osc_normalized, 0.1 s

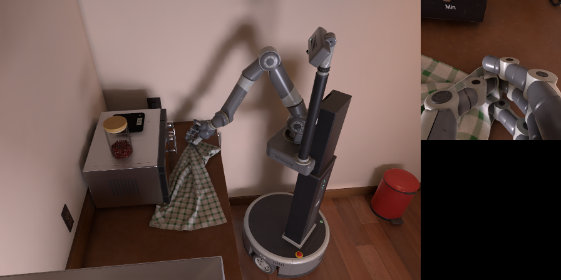R 568 328 954, 65 32 -69, 59 -79 19, 0, tips 0 -5 176, 30 -2 175, 0 15 181, -30 -7 171. Camera -479 1373 2166, 50 -58 -64, -77 -64 -1

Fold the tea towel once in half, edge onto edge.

[0.043, -0.017, 0.000, 0.000, 0.000, 0.000, 1.00, 0.000, 0.000, 0.000, 0.000, 0.000, 0.000, 0.000, 0.000, 0.000, 0.000, 0.000, 0.000]
